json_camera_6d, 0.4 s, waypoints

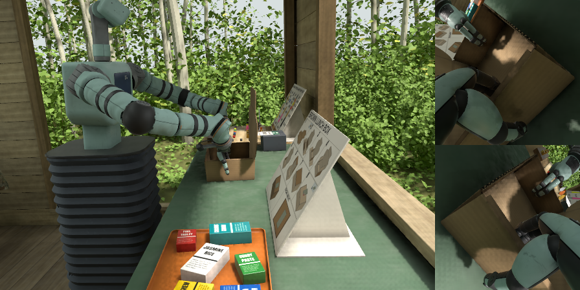R 35 89 1283, 24 95 21, 2 -22 98, 36, tips 13 11 104, 17 60 105, 3 59 105. L 40 28 1534, 23 94 25, -5 -25 97, 31, tips 12 -20 104, 17 -63 105, 4 -65 105. Base. Camera 434, -6 -97 -24
{"right": {"position": [0.035, 0.089, 1.283], "rotation": [-0.969, 0.234, 0.075, 0.023, -0.218, 0.976], "gripper": 0.036, "thumb": [0.013, 0.011, 0.104], "index": [0.017, 0.060, 0.105], "middle": [0.003, 0.059, 0.105]}, "left": {"position": [0.040, 0.028, 1.534], "rotation": [-0.972, 0.235, 0.010, -0.051, -0.249, 0.967], "gripper": 0.031, "thumb": [0.012, -0.020, 0.104], "index": [0.017, -0.063, 0.105], "middle": [0.004, -0.065, 0.105]}, "base": [0.000, 0.000, 0.000]}

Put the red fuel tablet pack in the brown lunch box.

{"right": {"position": [-0.006, -0.001, 1.230], "rotation": [-0.950, -0.020, 0.311, 0.306, -0.235, 0.922], "gripper": 0.032, "thumb": [0.013, 0.017, 0.104], "index": [0.017, 0.061, 0.105], "middle": [0.004, 0.061, 0.106]}, "left": {"position": [0.009, -0.060, 1.527], "rotation": [-0.973, 0.103, -0.206, -0.224, -0.212, 0.951], "gripper": 0.032, "thumb": [0.012, -0.018, 0.104], "index": [0.017, -0.062, 0.106], "middle": [0.004, -0.062, 0.106]}, "base": [0.000, 0.000, 0.000]}
